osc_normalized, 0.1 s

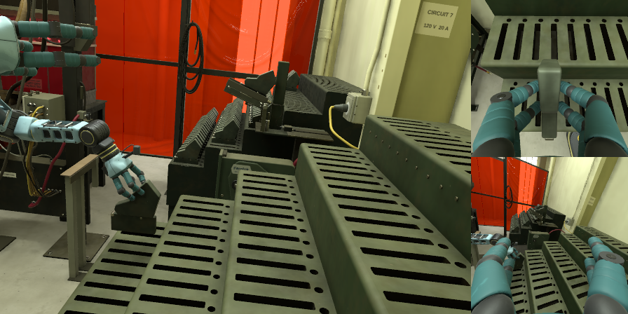R 405 -146 695, 56 83 -7, 82 -53 24, 112, tips 19 -66 131, 19 66 131, -19 66 131, -19 -66 131. L 485 330 262, 60 -12 -79, -20 -98 0, 21, tips 18 18 130, 19 -19 130, -19 -18 130, -19 19 130. Base. Camera 578 -727 742, 18 93 -31, 98 -15 11

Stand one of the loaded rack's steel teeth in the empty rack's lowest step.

[0.000, 0.000, 0.000, 0.000, 0.000, 0.000, -1.00, 0.000, 0.000, 0.000, 0.000, 0.000, 0.000, 0.000, 0.000, 0.000, 0.000, 0.000, 0.000, -0.002, -0.012, -0.061, 0.000, 0.000, 0.000, 0.89, 0.000, 0.000, 0.000, 0.000, 0.000, 0.000, 0.000, 0.000, 0.000, 0.000, 0.000, 0.000, 0.000, 0.000, 0.000]
